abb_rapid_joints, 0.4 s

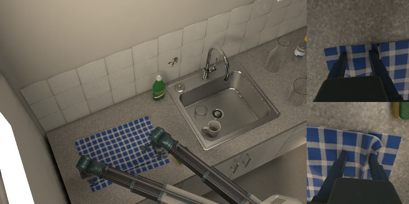R joints -68 180 187 0 -90 116, 342 539 924, 0 0 -100, -74 -67 0, 39. L joints 87 118 136 0 -89 44, 81 826 924, 0 1 -100, 75 66 0, 39. Torso joints 673. Camera -387 295 2710, 50 18 -85, 33 -95 -1
T_ROB_R: MoveAbsJ [-67.7,179.6,186.6,-0.1,-89.9,115.7], vmax, fine, tool0;
T_ROB_R: g_MoveTo 39.3;
T_ROB_L: MoveAbsJ [87.2,118.5,135.5,-0.2,-89.5,44.4], vmax, fine, tool0;
T_ROB_L: g_MoveTo 38.7;
Set_torso [673.3];

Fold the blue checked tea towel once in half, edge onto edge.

T_ROB_R: MoveAbsJ [-67.7,178.7,185.8,-0.2,-90.0,115.8], vmax, fine, tool0;
T_ROB_R: g_MoveTo 39.6;
T_ROB_L: MoveAbsJ [87.5,117.3,134.3,-0.1,-89.5,44.2], vmax, fine, tool0;
T_ROB_L: g_MoveTo 40.3;
Set_torso [675.2];
